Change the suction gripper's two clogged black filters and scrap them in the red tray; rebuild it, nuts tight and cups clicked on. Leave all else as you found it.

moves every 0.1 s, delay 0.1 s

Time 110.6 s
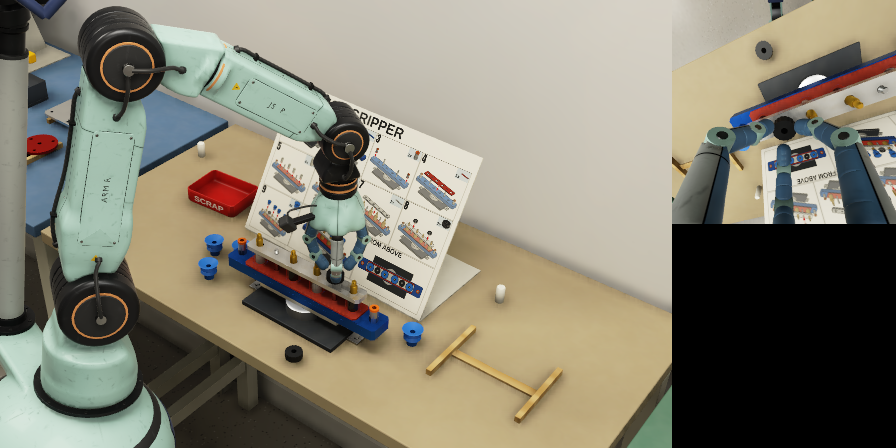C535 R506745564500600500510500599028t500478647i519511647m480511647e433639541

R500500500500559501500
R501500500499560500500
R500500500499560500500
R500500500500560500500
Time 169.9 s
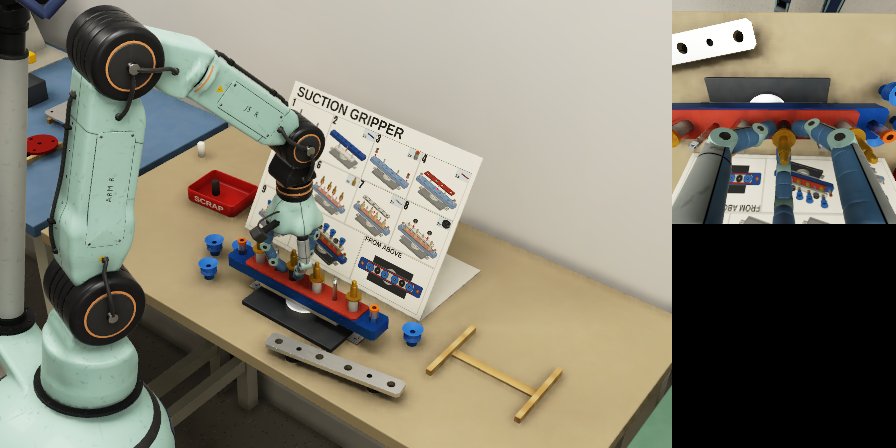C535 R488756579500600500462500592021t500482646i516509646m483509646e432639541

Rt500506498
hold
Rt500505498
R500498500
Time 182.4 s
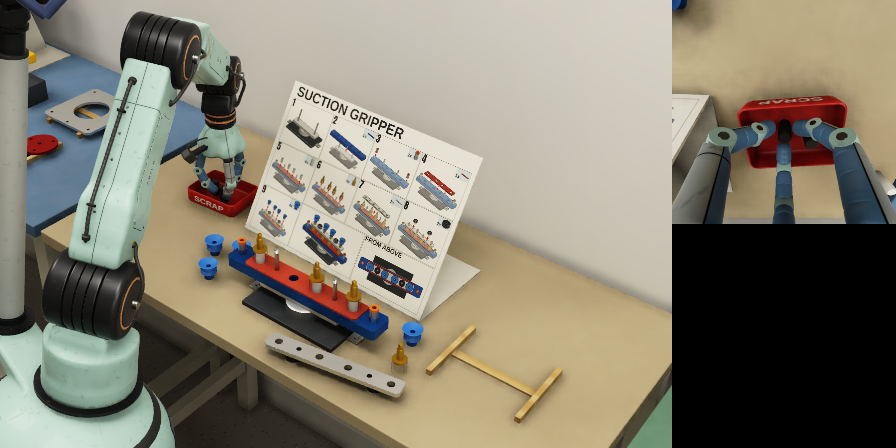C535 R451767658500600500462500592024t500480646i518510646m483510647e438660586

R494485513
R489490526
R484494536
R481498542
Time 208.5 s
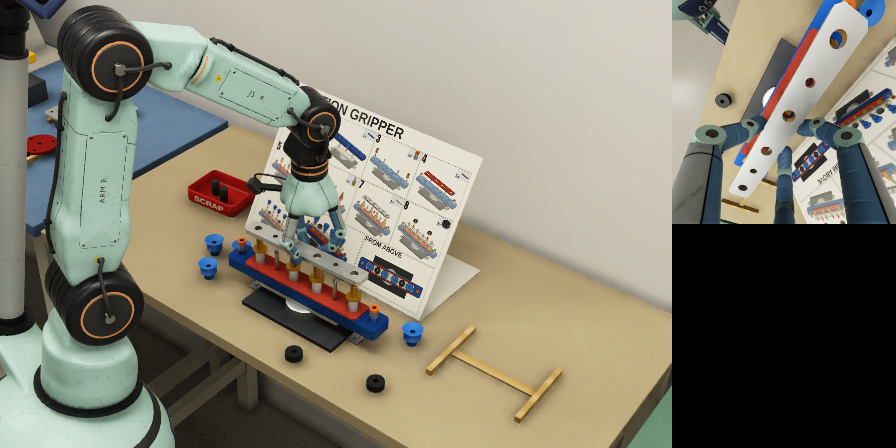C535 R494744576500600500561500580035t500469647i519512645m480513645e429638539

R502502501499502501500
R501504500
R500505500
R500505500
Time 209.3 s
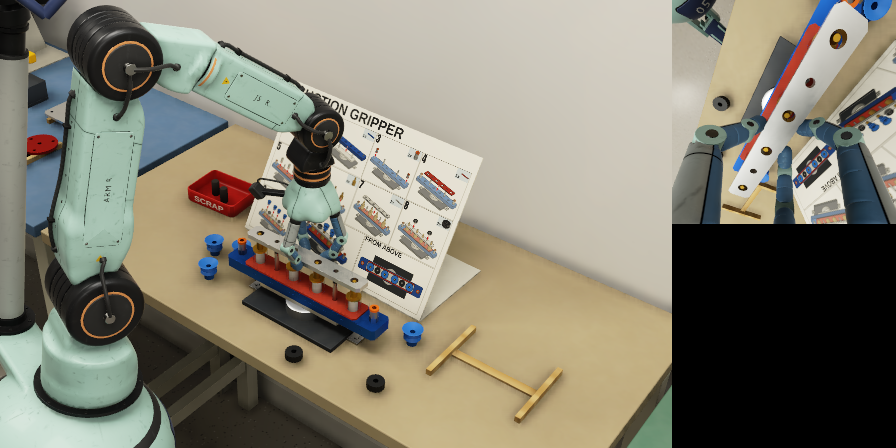C535 R495748576499600499562501578035t500469647i519512645m480513645e432639541

R500506500
R500505500
R500505500
R500506500
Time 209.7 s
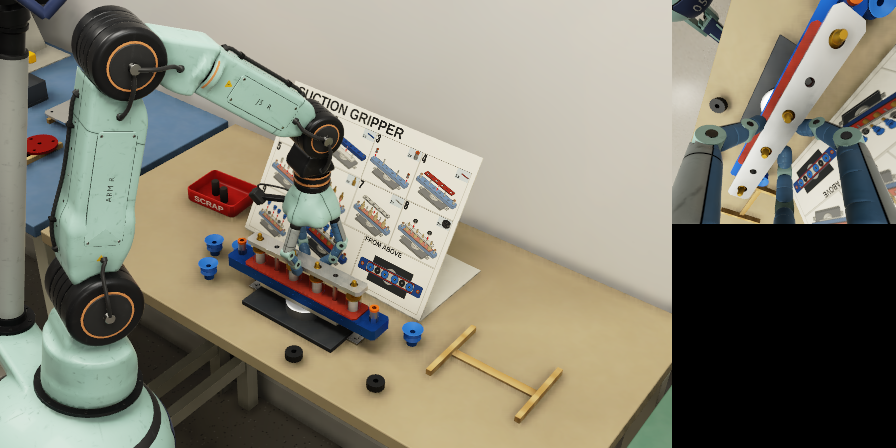C535 R495750576499600499562501578035t500469647i519512645m480512645e433639541

R500505500
R500506500t500512496m499494500
R500507500
hold
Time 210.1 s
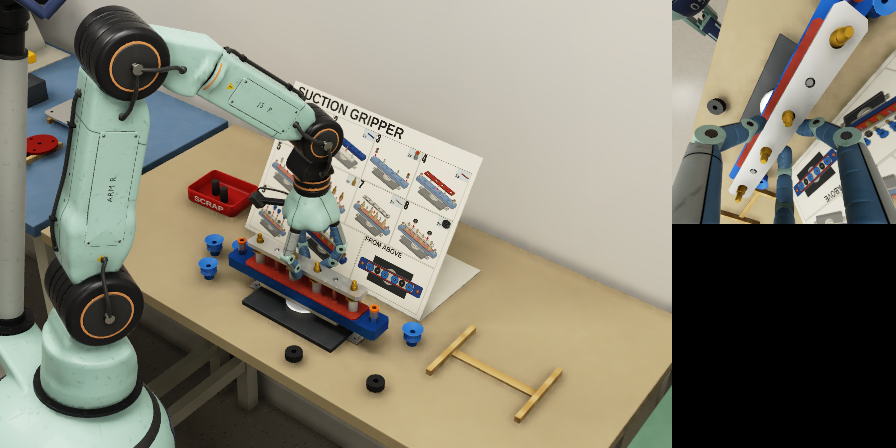C535 R495753576499600499562501578035t500469647i519512645m480512645e434640542

hold
R500500500
hold
Rt500507498i500496499m500496499
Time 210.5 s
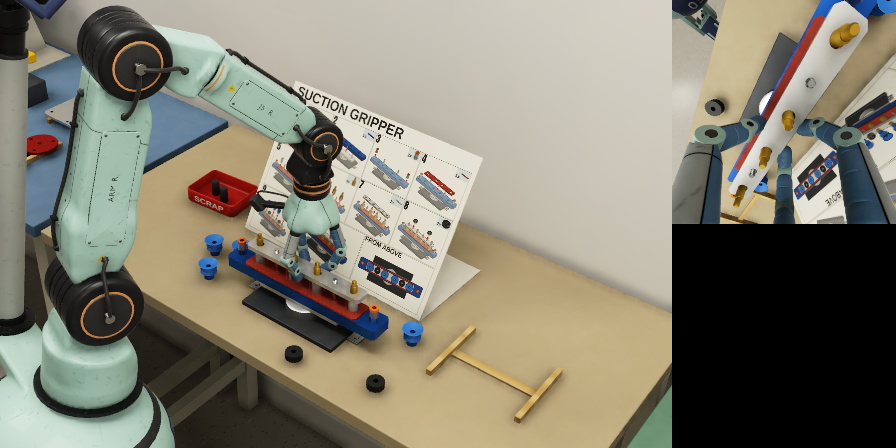C535 R495753576499600499562501578035t500469647i519512645m480512645e434640542

Rt500501500i500499500m500499500
Rt500498500i502501500m498501500
Rt500497500i504502500m496502500
Rt500494499i510505500m490505500
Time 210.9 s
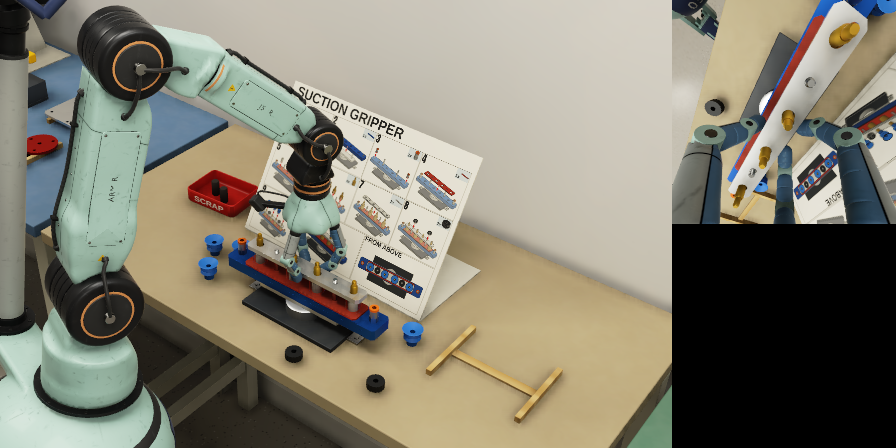C535 R495753576499600499562501578037t500467647i520513645m480513645e434640542

Rt500494500i511505501m490505501
Rt500498500i508504501m492503501
Rt500502500
hold
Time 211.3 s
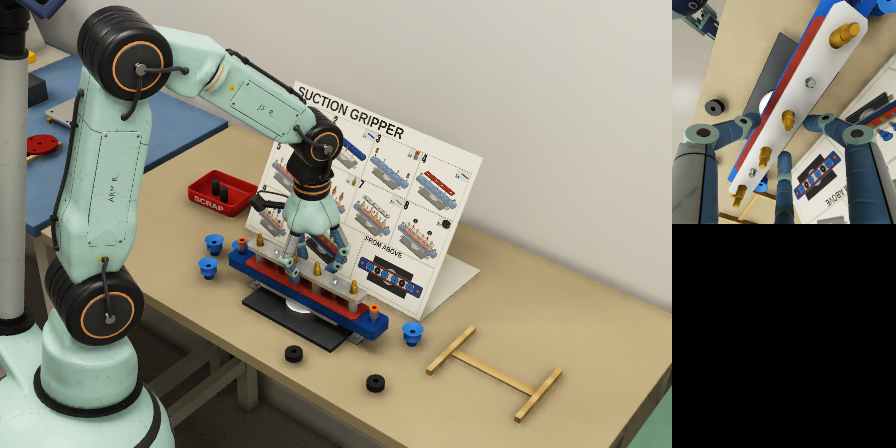C535 R495753576499600499562501578056t500462647i530518646m470518646e434640542

hold
hold
R500490500
R500480499500499500500t500505500i496498500m504498500
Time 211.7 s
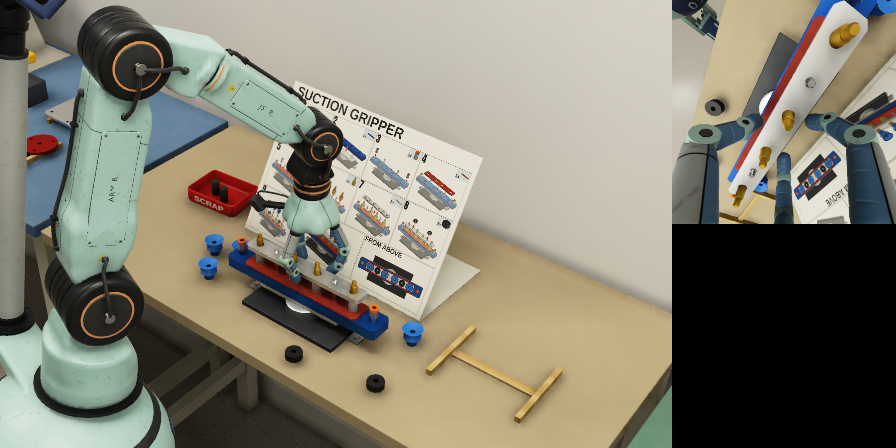C535 R495753576499600499562502578055t500464647i531518646m469518646e434640542

R503475493500496500500
R508475485500491500500t500505500i496498500
R515479474500484500500t500505500i496497500m504498500
R520484465500477500500
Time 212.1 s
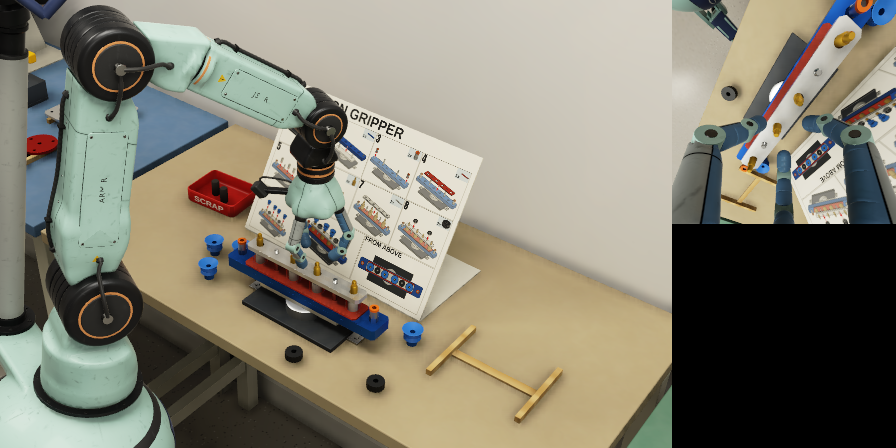C535 R498741570500600499550501586045t500470647i527516646m473516646e429638539

R524490459500474500500i497498500m503498500
R525497457500472500500t500503499i496498499m504498499
R525503457500472500500t500501500i499499500m502499500
R525509457500472500500t500503499i497498499m503498499
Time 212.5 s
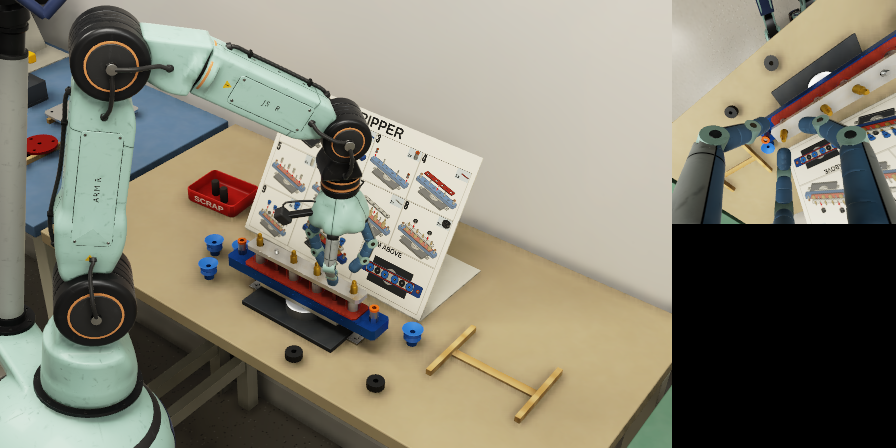C535 R507739554499600500517500599037t500474646i523513646m477514646e430639540

R524516458500473499500t500499501i501500501m499501501
R522522461500475499500m499500501
R520530465500478499500i501501501
R517537470499481499500
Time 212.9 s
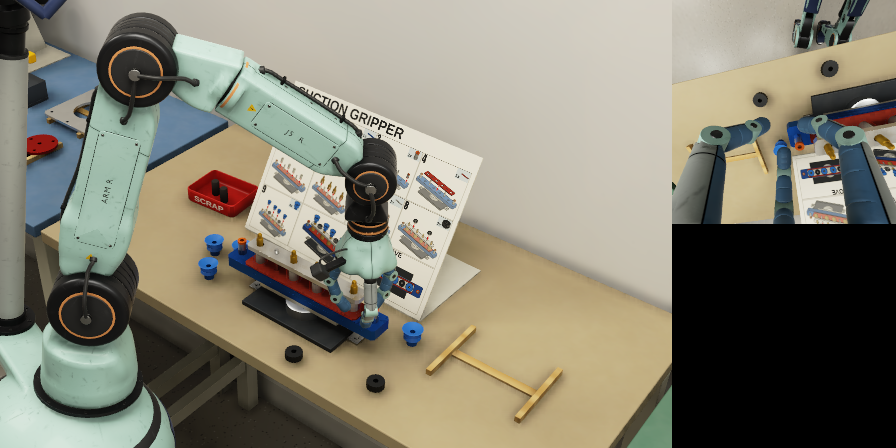C535 R517746536499600501479499598038t500473647i523513647m477514646e440641540

R512542480499487499500
R508544487499491499500
R503536494
R501525498
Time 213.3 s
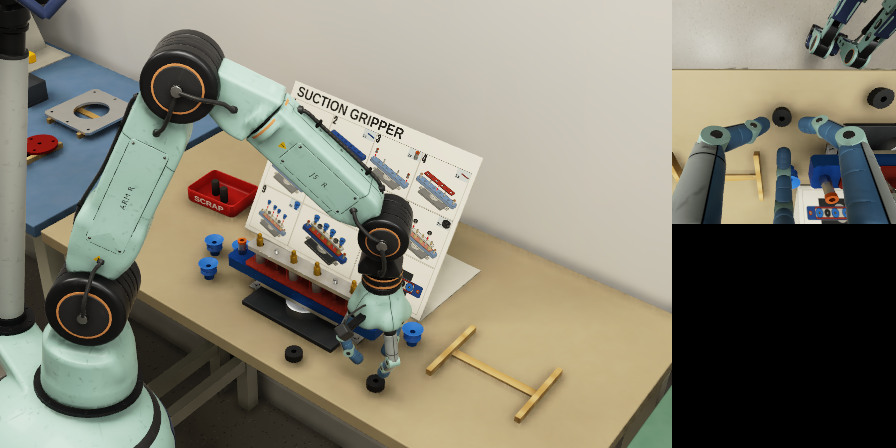C535 R522764528500600500461500592038t500473647i523514647m476513647e454646538

R500513500
R499505500500500500500
hold
hold
R501501501
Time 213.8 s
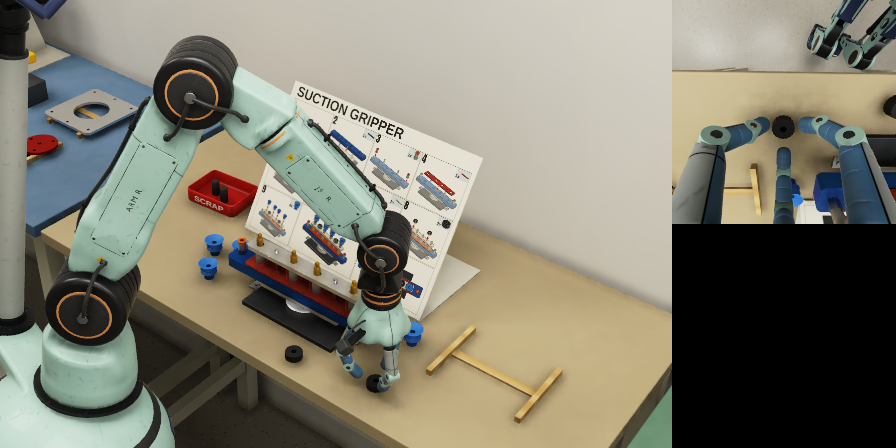C535 R521768528500600500461500592038t500473647i523514647m476513647e458647538

R502503501
R502505501
R501507501
R500510501
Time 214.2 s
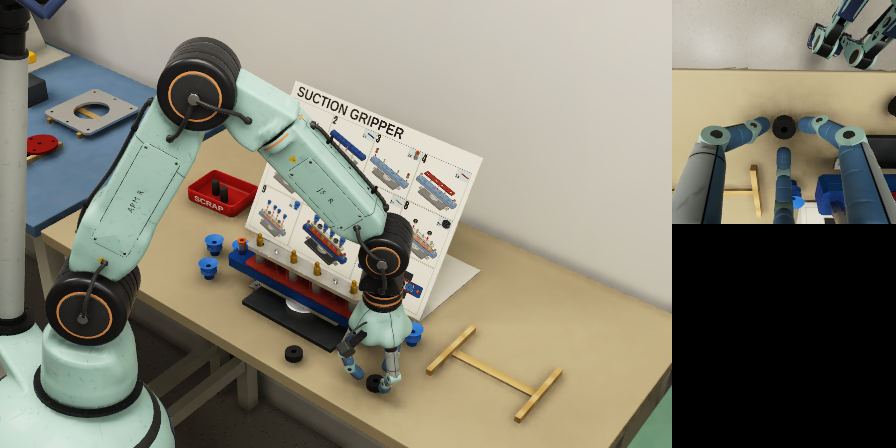C535 R522770529500600500461500592038t500473647i523514647m476513647e459648538

R499511500
R500507500
hold
hold
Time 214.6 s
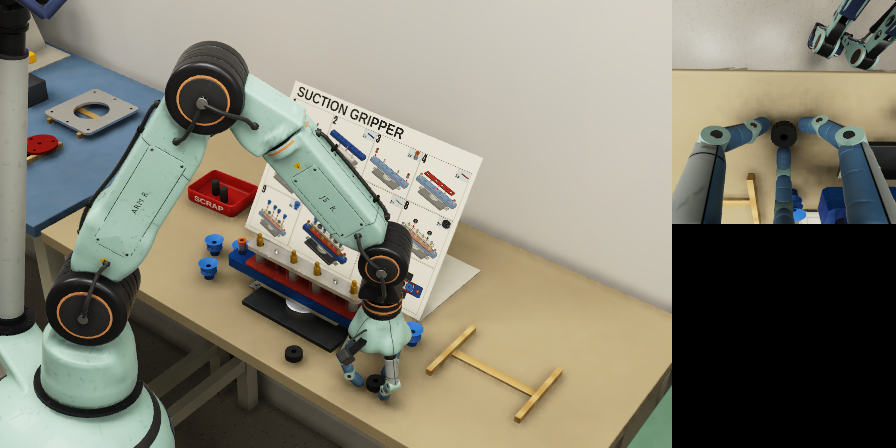C535 R522774529500600500461500592038t500473647i523514647m476513647e462649538

Rt500506500i495497500m505498500
hold
Rt500506500i495497500m505498500
Rt500504500i496497500m505497500
Rt500506498i493496497m506496497
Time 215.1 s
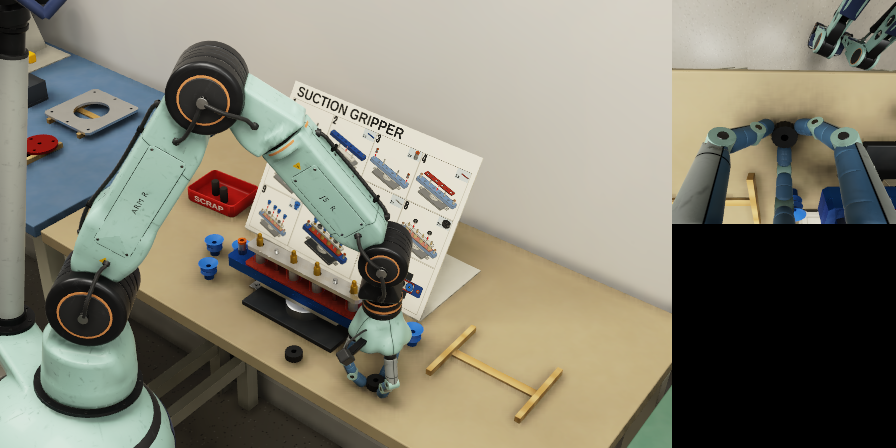C535 R522774529500600500461500592028t500479647i519511647m481511647e462649538

Rt500509496i489493494m510494495
Rt500508496i491494495m508495496
Rt500508496i490493495m509495496
Rt500508496
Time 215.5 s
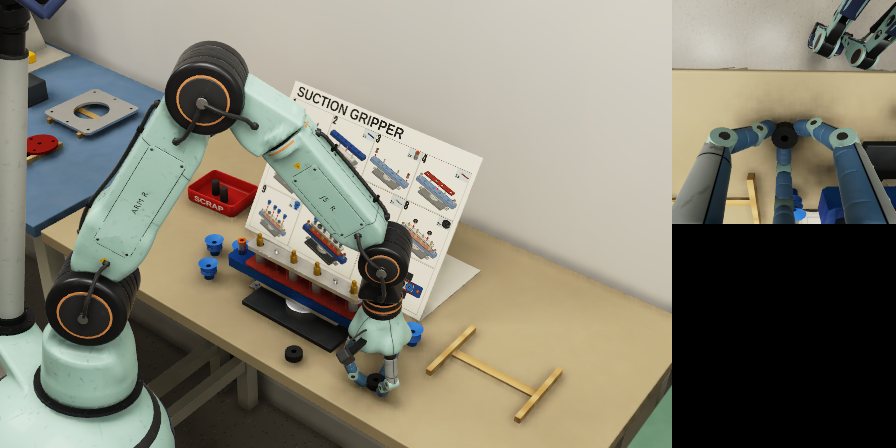C535 R522774529500600500461500592024t500480646i518511646m483510646e462649538

hold
Ri489493494
R500498500
R499488501500499500500
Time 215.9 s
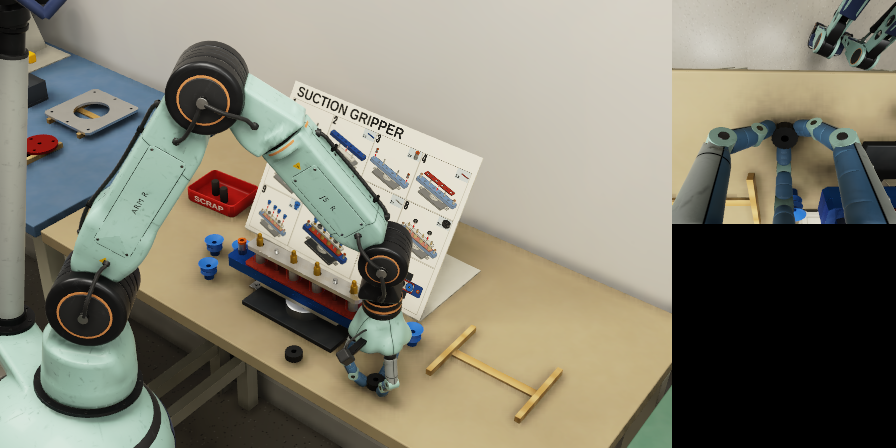C535 R522773529500600500461500592023t500481646i517511646m483510646e462649538

R499476502500498500500
R497464506500495500500
R495456511500491500500
R491453518500485500500t500509496i489492494m510496495
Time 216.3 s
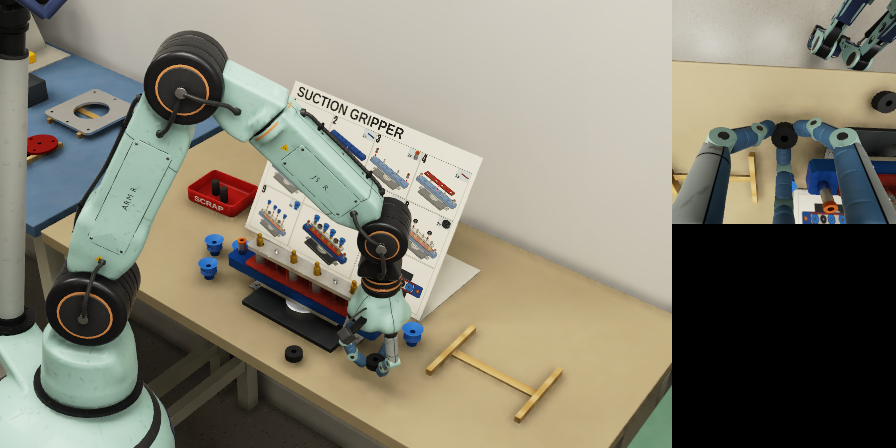C535 R521761531500600500456500590023t500480646i517510646m483509646e455646538

R488456525500479500500t500510495i488491493m512495494
R485462532500473501500t500512495i486490492m514494493
R484469536500470501500i485490492m514493493
R482475541501465501500t500512495m513493493
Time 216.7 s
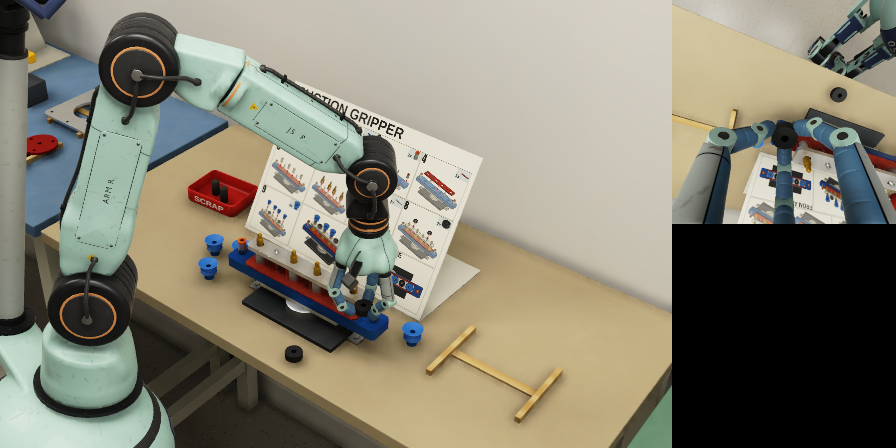C535 R516744542500600499429501570023t500481646i518510646m484510645e440641540

R480484544501463501500
R481497540501467500500
R485507534501471500500
R490514522501481501500
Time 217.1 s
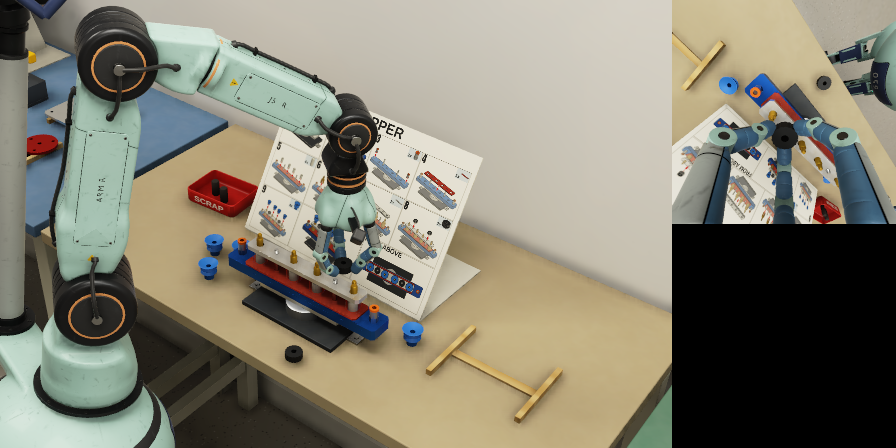C535 R508739560501600499404501526023t500481646i518510646m484510645e432639540

R495517512501491501500
R499511505501497500500t500510496i487491493m511495495
R499504501t500508497i489493495m508496497
hold
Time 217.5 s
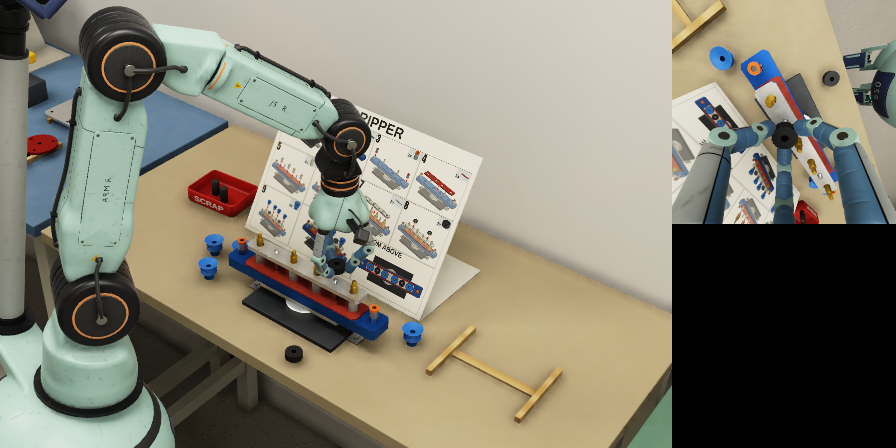C535 R506744565500600500401500513023t500481646i518510646m484510645e434639541

R500500500
R501501500m509496496
R500503499
R499505499
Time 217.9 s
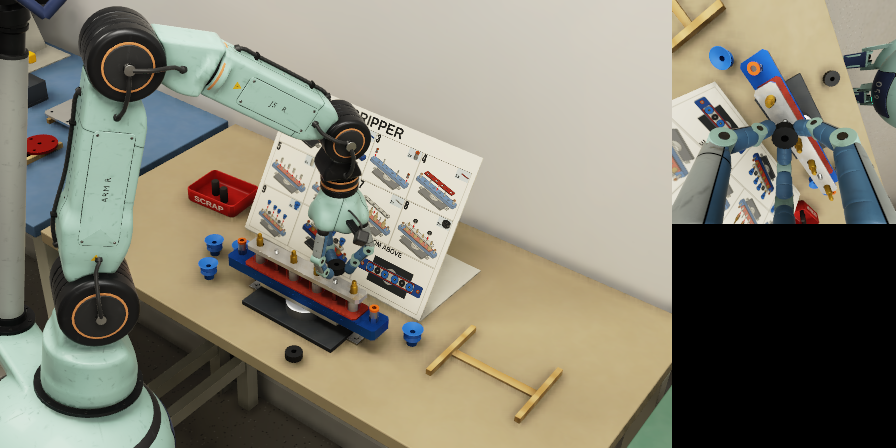C535 R506744565500600500401500513023t500481646i518510646m483510646e434639541

R499508499
R500510500
R500507500
hold
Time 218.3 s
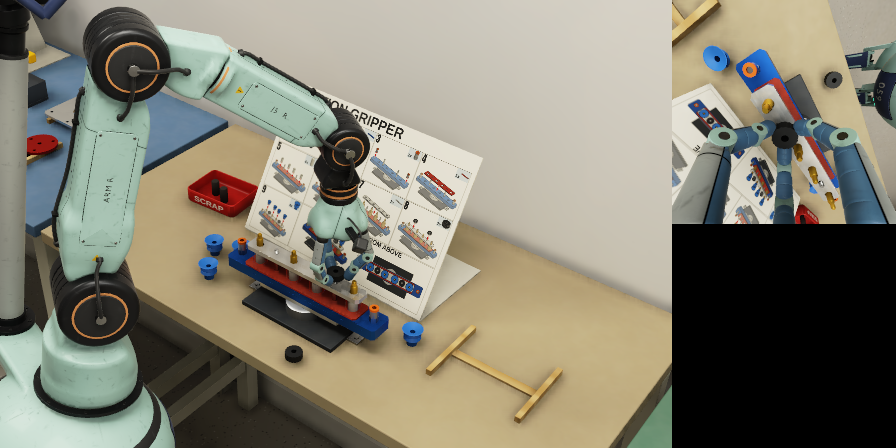C535 R506748564500600500401500513023t500481646i518510646m483510646e435640541

hold
Rt500509496i489492494m511495495
Rt500507497i491493495m509496496
Rt500502499i497498499m503499499
Rt500499500i501501500m499501500
Rt500497500i503502500m497502500
Rt500497500
hold
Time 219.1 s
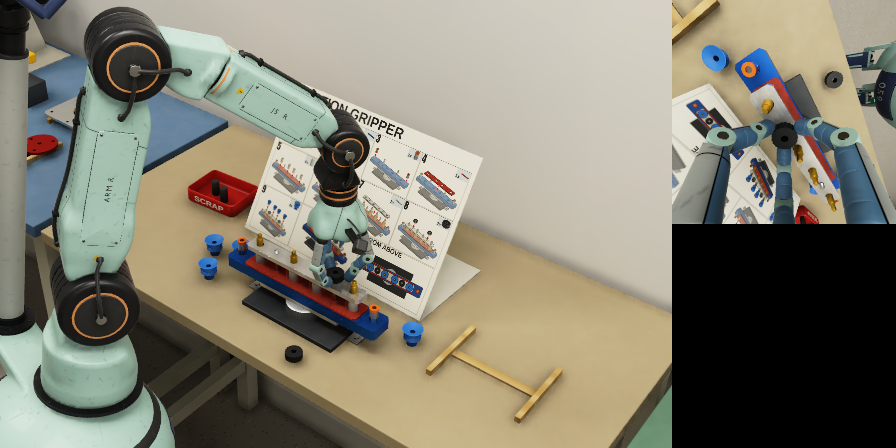C535 R506748564500600500401500513027t500479647i519511646m481511646e435640542

hold
Rt500499500
hold
Rt500499500m499500500
hold
R500499500
R500493501
R500488501500498500500t500505500i497498500m504498500
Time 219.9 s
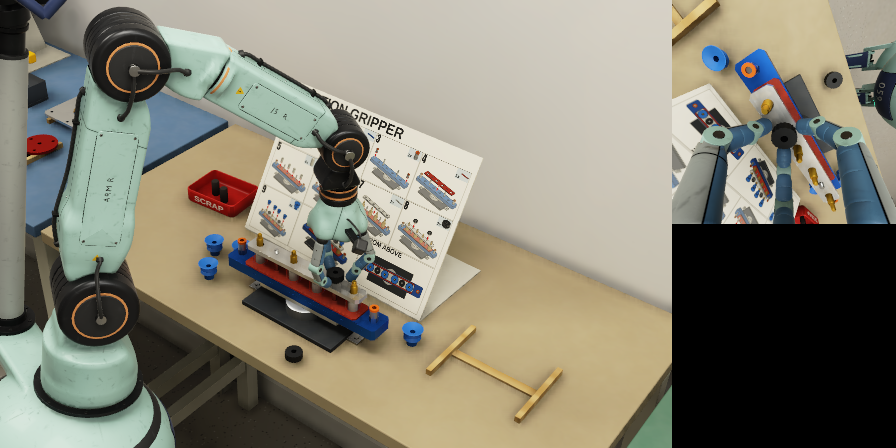C535 R506747564500600500401500513032t500476647i521512646m479512646e435640541

R500491500500488500500
R501497500500479500500i496498500
R500500500500484500500t500503498i495497498m504498498
Rt500510496i487492494m513493494
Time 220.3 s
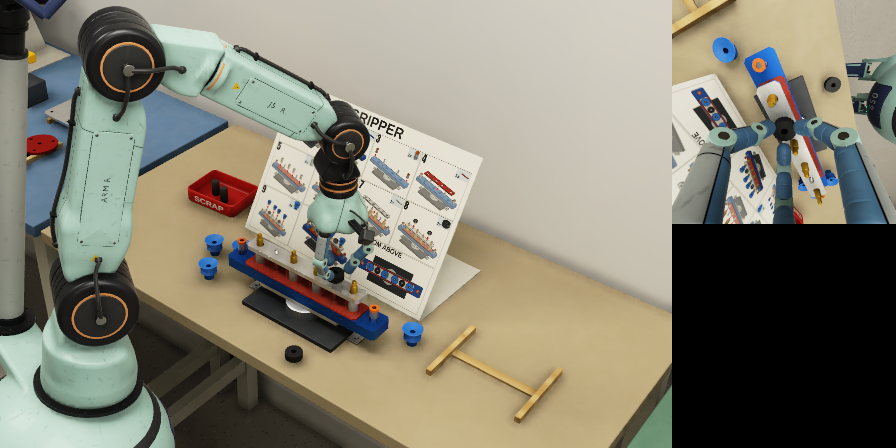C535 R506744564500600500400500497024t500480647i518511646m482510646e434639541

R500501500500499500500t500503499i497498499m504498499
R500503500t500506498i493496497m508495497
R500505500t500494503i507504504m493504504
R500506500500504500500
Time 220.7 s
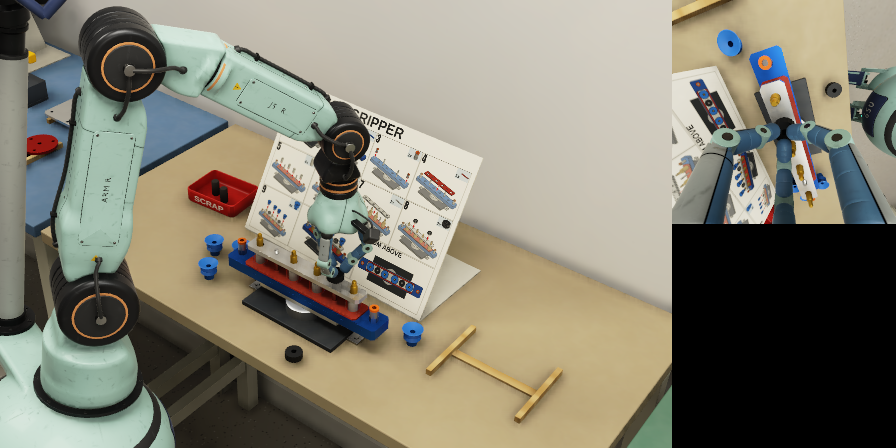C535 R506745564500600500400500491009t500486644i511506643m490506643e434640541

R500506500500525500500t500493503i509505504m491505504
R500506500500548501500t500492503i510506505m489506505
R500506500499559501500t500491503i511507505m488506505
R500506500499560501500t500495502i511508506m487506506
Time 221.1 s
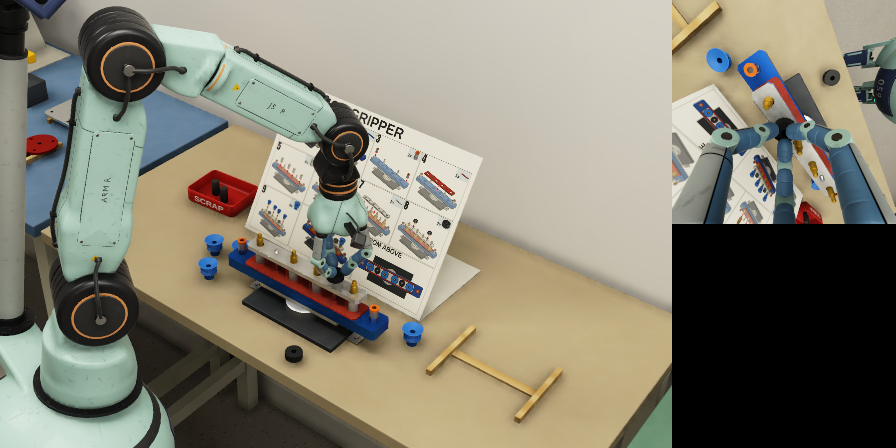C535 R506745564501600500404500526012t500482646i511505643m490507643e434640541

R500506501499561500500t500500501i512509506m485505506
R500507501500560500500t500502500i513510507m484505507
R500507501500561500500t500503499i514511507m483505507
R500507501499560501500i515512507m481506507
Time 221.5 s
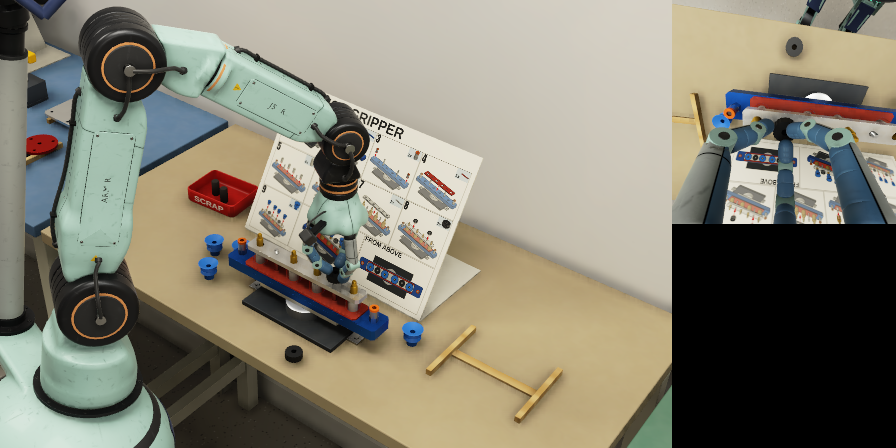C535 R506745564501600500461500592016t500479648i512505643m490508643e434640541

R500507501499560501500i515513507m481506507
R500507501500561501500i516513507m480507507
R500508501500561500500i516514507m479507507
R501508501499561501500i516514507m479507507
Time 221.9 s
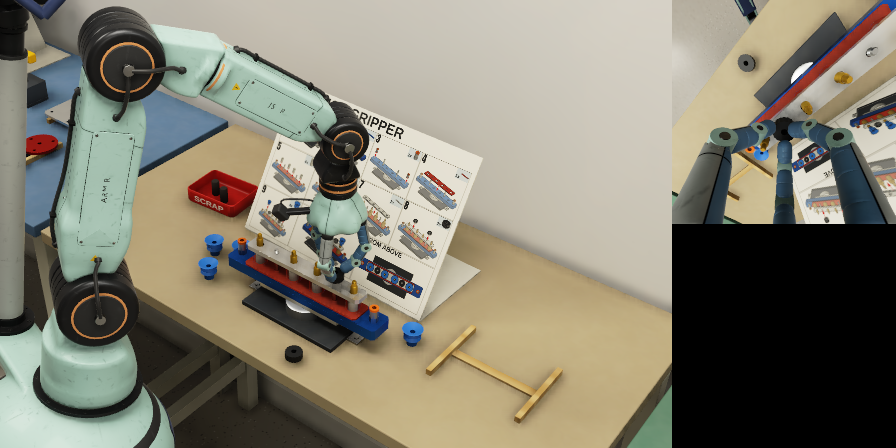C535 R505745564501600501557499582018t500480647i514507645m487508645e433639541

R501508501499561501500i510508504m479507507
R501508500500561501500i494495498
R500508499500561501500i490491496m479510508
R500508499500561501500i491492496
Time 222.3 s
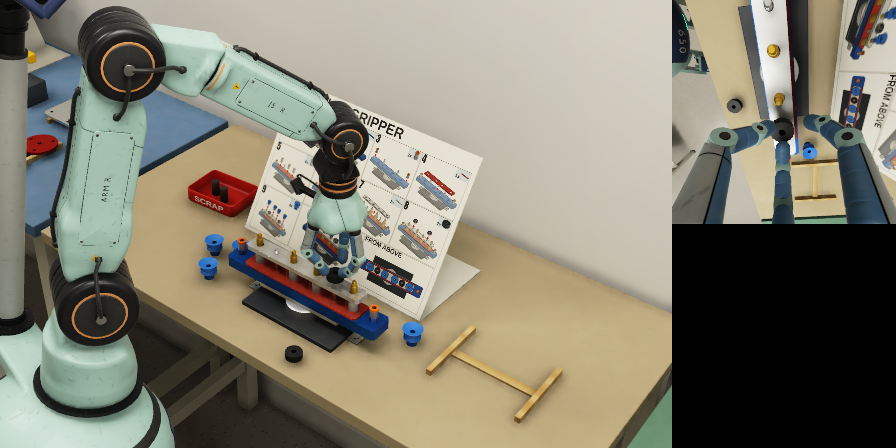C535 R506745565501600500598499518029t500481647i526518651m485507645e434639541

R500508499500561501500m479510508
R499509499500560501500i497498499m479511508
R499509499500561501500m479511508
R499509499501561501500m478511508
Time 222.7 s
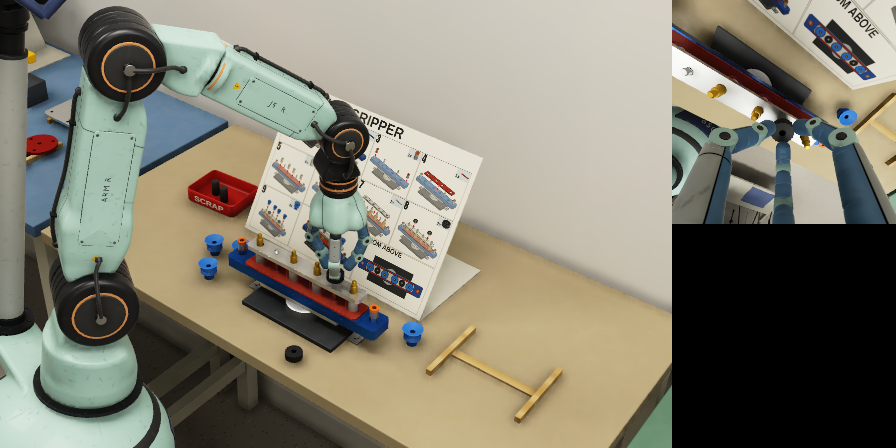C535 R506745565501600499575499434022t500481647i518510647m484508645e434640541

R499509499501560501500m478511507
R499509499500561501500
R498510499500561500500m477510507
R498510499500561500500m477510507
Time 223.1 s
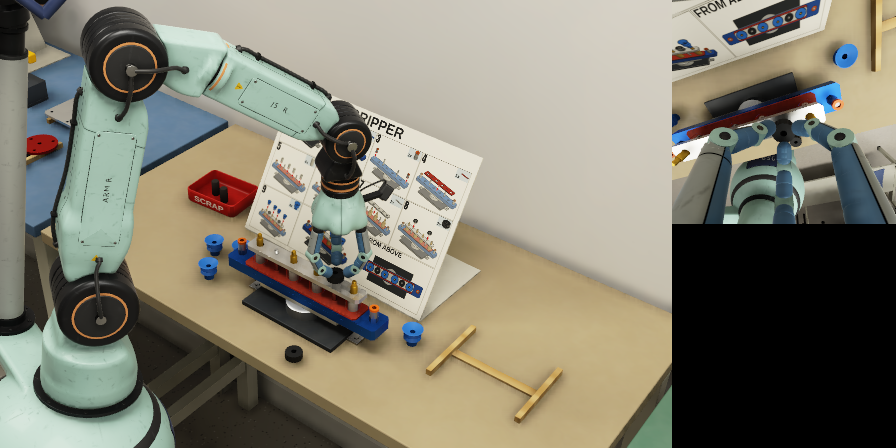C535 R506744565500600500495500400022t500481647i516509647m484510646e435640541

R498509500500561500500
R498509501500557500500
R498509501500536500500m476510507
hold
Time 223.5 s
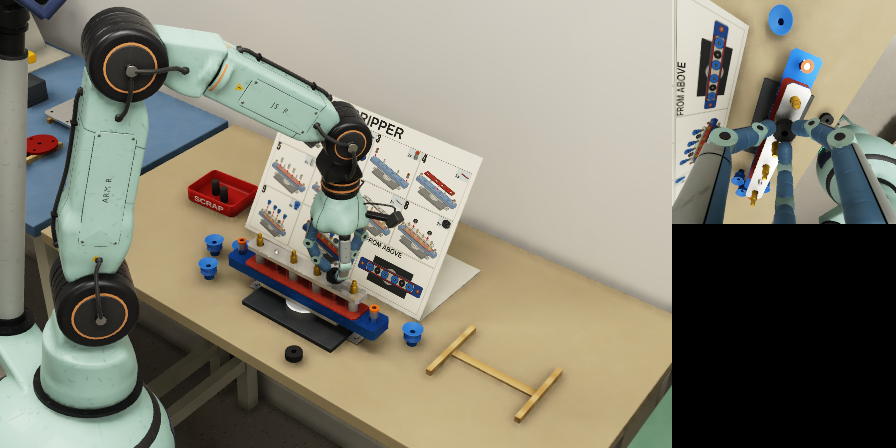C535 R506745564500600500420500440022t500481647i516509647m485510646e434640541

R498509501499503500500m475509507
Rm474509507
hold
Rt500497500i503502500m470511507
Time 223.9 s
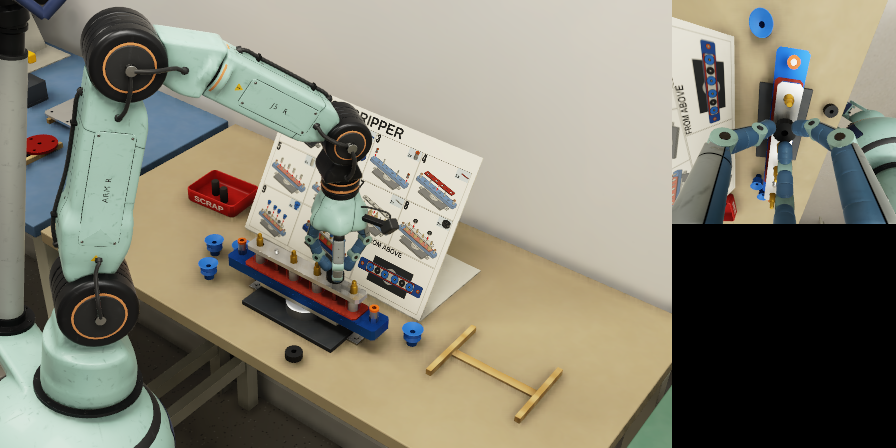C535 R506745564500600500414500450021t500481647i516509647m485510646e434640541

R498505501m469511506
R498501501500496500500m469512506
R499500501500475499500m491504501
R498499501500453499500m495503500
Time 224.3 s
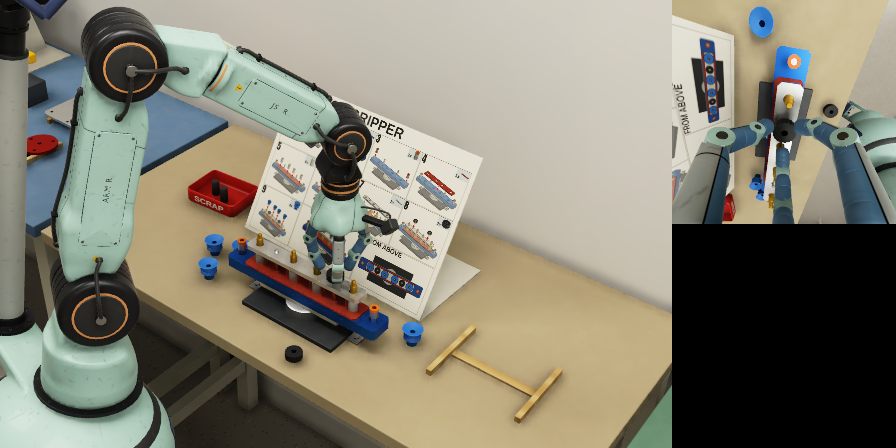C535 R506745564500600500415500448034t500478647i519511647m472514651e434640541

R497500501500442500500m498503499
R499500500501440500500m509498497
R501500500501439500500m512496497
R501500500500440500500m511496497
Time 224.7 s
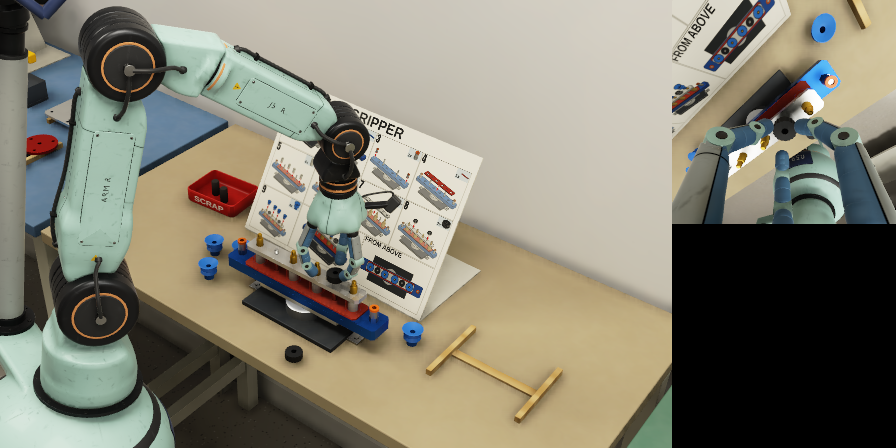C535 R506745565500600500477500403037t500478647i519511647m469515650e434640541

R500500500500440500500
R500500500501441500500
R500500500501440500500
R500500500501441500500
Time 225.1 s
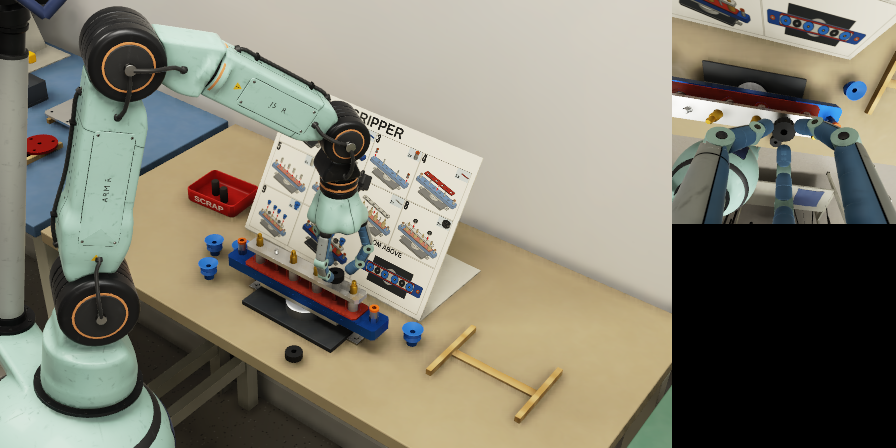C535 R506745565500600500562500422029t500478647i519511647m480511647e434640541

R500500500500440500500
R500500500500441500500m501500500
R500500500501440500500
R500500500501440500500
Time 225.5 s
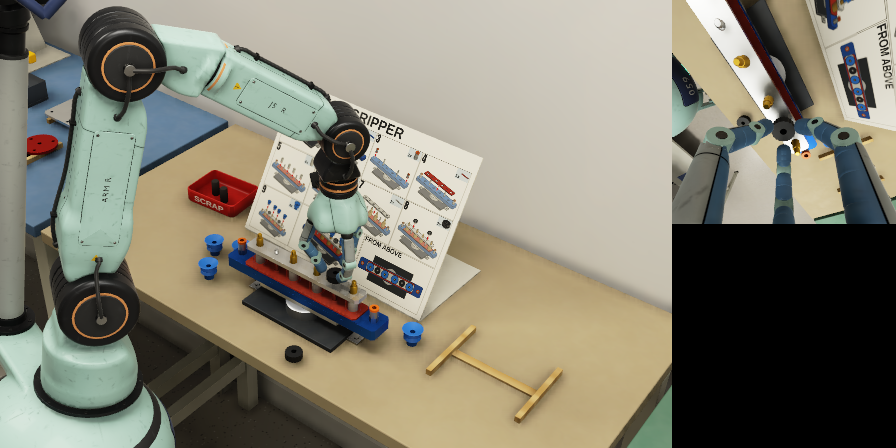C535 R506745565500600500600500499029t500478647i519511647m480511647e434640541

R500500500500441500500
R500500500500441500500t500502500i499499500m501499500
R500500500500439500500t500508497i490494496m510494496
R500500500500440500500t500503500i497498500m503498500
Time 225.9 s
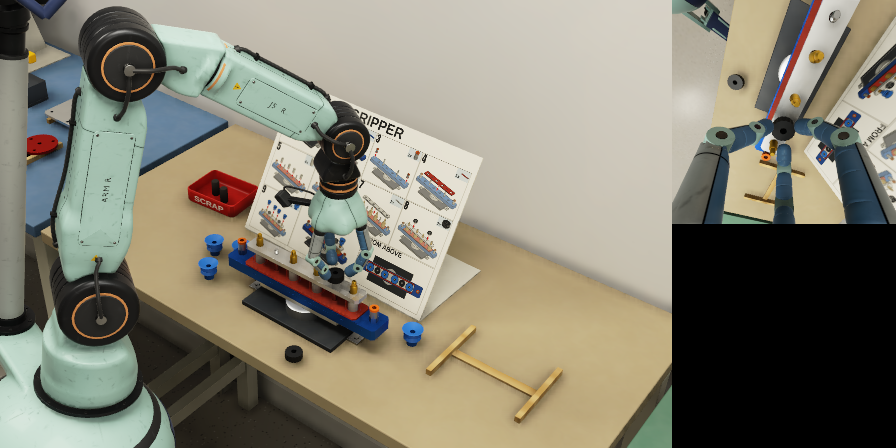C535 R506744565500600500562500578028t500478647i519511647m481511647e434639541

R500500500501440500500t500510496i488493494m512493494
R500500500501440500500t500498501i502501501m498501501
R500500500500440500500t500498501
R500500500500440500500
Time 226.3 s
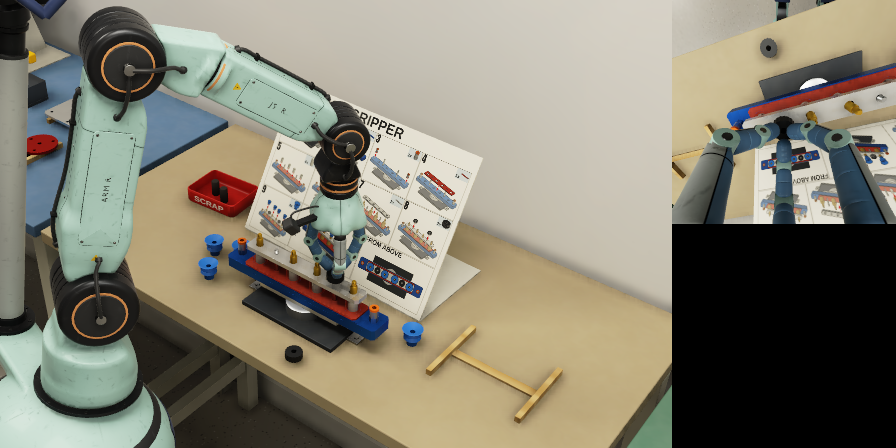C535 R506744565500600500478500598009t500486644i510506643m490506643e434639541

R500500500501440500500i503502502m497502502
R500501500501441500500
R500502500500440499500
R500503500500444499500
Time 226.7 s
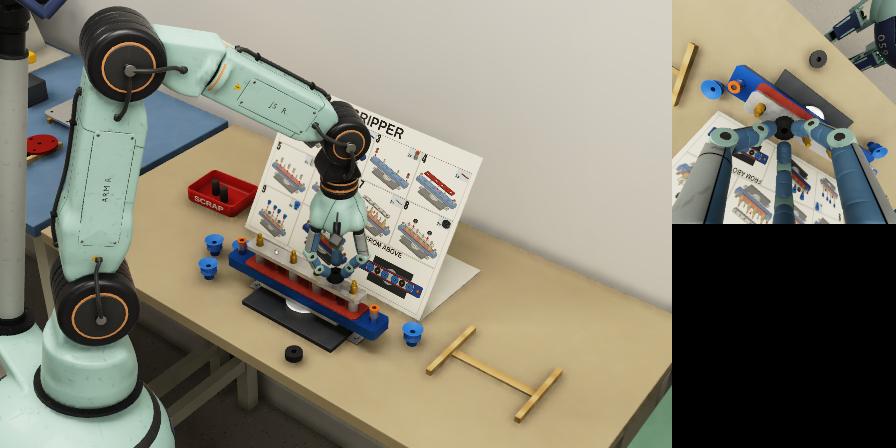C535 R506745565500600500410500544021t500482646i516509647m484509647e434640541

R500505500500464500500
R500506500500491500500
R501506500500523500500
R501505500500548500500i501498500
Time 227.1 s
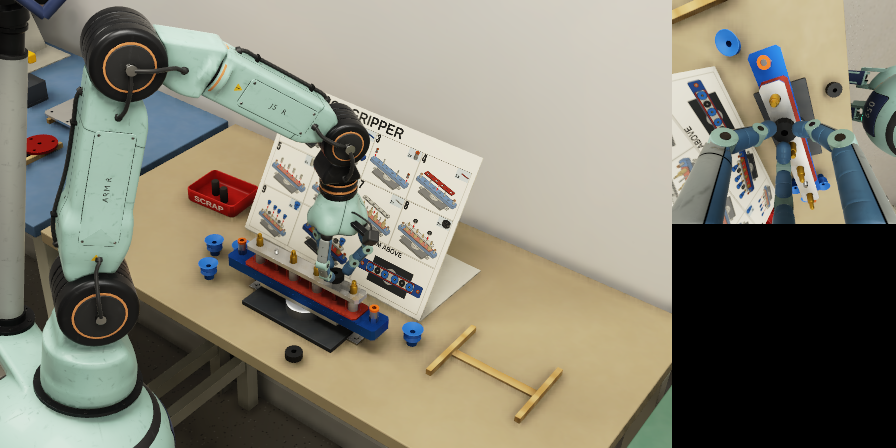C535 R506746565500600500400500493021t500482646i515511646m483509647e434640541

R500505500500559500500
R500505500500562500500m500499500
R500505500499561501500
R500505500499561501500
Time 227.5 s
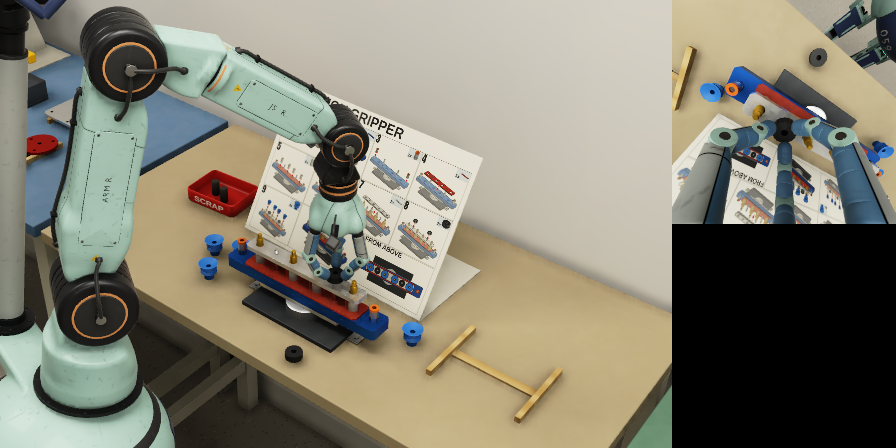C535 R506746565501600500424500565022t500481647i517509646m484510647e434640541

R500504500500562500500m500499500
R500504500500562500500
R500505500500562500500t500501500i499501501m500499500
R500504500499561501500i498501501
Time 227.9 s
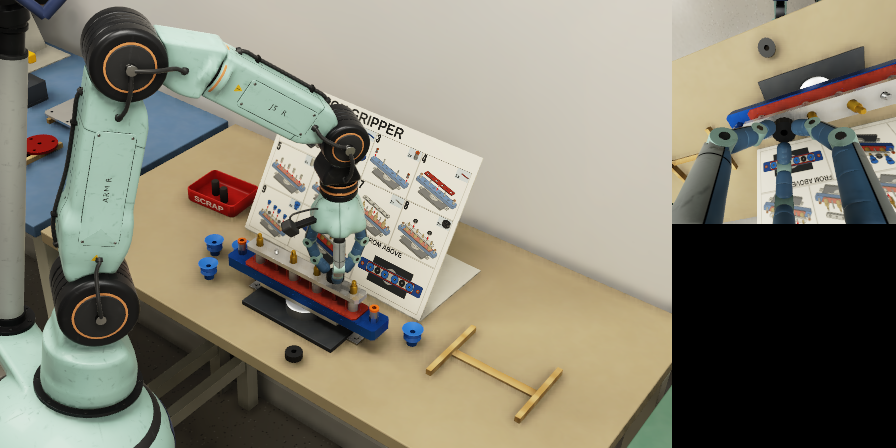C535 R506746565500600500504500600022t500480647i517508646m483510647e434640541

R499504500499561501500
R500505501500562500500i498501501
R500504501500561500500t500502500
R500504500500560500500i499501501m502499500
